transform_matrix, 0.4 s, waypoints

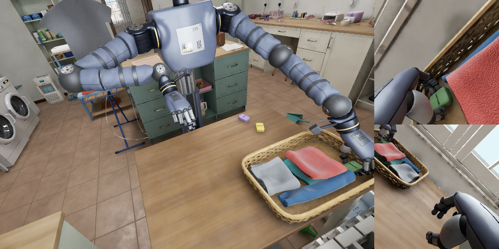R 429 -170 183, 14 2 -99, 98 14 14, 35, tips 15 22 125, 24 72 126, 6 72 125, -10 40 66, -22 39 59. L 754 293 27, 2 18 -98, -100 0 -2, 34, tips 14 -22 124, 24 -71 125, 6 -71 125, -10 -43 56, -22 -42 51. Base. Camera 956 -302 584, -78 19 -59, 34 93 -15
right matrix: -0.142 0.981 0.136 0.429 0.990 0.140 0.019 -0.170 0.000 0.137 -0.991 0.183; gripper: 0.035; thumb: 0.015 0.022 0.125; index: 0.024 0.072 0.126; middle: 0.006 0.072 0.125; ring: -0.010 0.040 0.066; little: -0.022 0.039 0.059
left matrix: 0.001 -1.000 0.016 0.754 -0.984 0.002 0.179 0.293 -0.179 -0.016 -0.984 0.027; gripper: 0.034; thumb: 0.014 -0.022 0.124; index: 0.024 -0.071 0.125; middle: 0.006 -0.071 0.125; ring: -0.010 -0.043 0.056; little: -0.022 -0.042 0.051
base: 0.000 0.000 0.000

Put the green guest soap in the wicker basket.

right matrix: -0.142 0.981 0.135 0.431 0.990 0.140 0.019 -0.170 -0.001 0.136 -0.991 0.182; gripper: 0.034; little: -0.021 0.039 0.059
left matrix: 0.000 -1.000 0.004 0.754 -0.984 0.001 0.178 0.293 -0.178 -0.004 -0.984 0.025; gripper: 0.045; thumb: 0.014 -0.018 0.124; index: 0.024 -0.075 0.125; middle: 0.006 -0.078 0.125; ring: -0.010 -0.042 0.060; little: -0.022 -0.040 0.054
